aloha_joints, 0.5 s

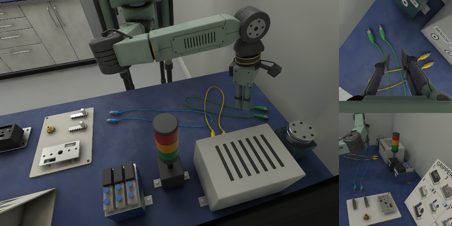R joints 24 104 -78 103 -82 88 38, 682 276 955, 17 16 -97, 69 -73 0, 27. Torso joints 618. Base. Camera 1018 -46 1394, -62 12 -77, 24 97 -4
[0.418, 1.818, -1.355, 1.801, -1.425, 1.535, 0.665, 0.23, 0.618, 0.000, 0.000, 0.000]

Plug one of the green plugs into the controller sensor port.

[0.354, 1.745, -1.386, 1.744, -1.463, 1.472, 0.375, 0.23, 0.618, 0.000, 0.000, 0.000]
